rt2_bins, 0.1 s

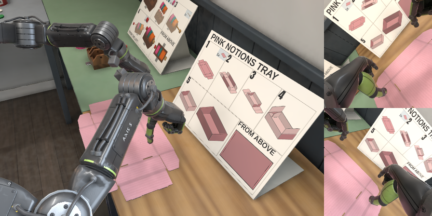R 582 -127 871, -11 0 -99, 97 20 -11, 42, tips 15 7 124, 15 86 125, 6 44 74, -10 40 66, -22 39 60. L 590 95 860, -12 3 -99, -97 23 13, 42, tips 15 -8 124, 15 -86 125, 6 -44 74, -10 -40 66, -22 -39 60. Base. Camera 339 -647 1446, 32 70 -64, 91 -42 0

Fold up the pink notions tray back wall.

0 128 129 127 128 128 128 141 128 128 128 128 128 128 128 128 128 128 128 128 128 128 128 128 128 128 128 128 128 144 128 128 128 128 128 128 128 128 128 128 128 128 128 128 128 128 128 128
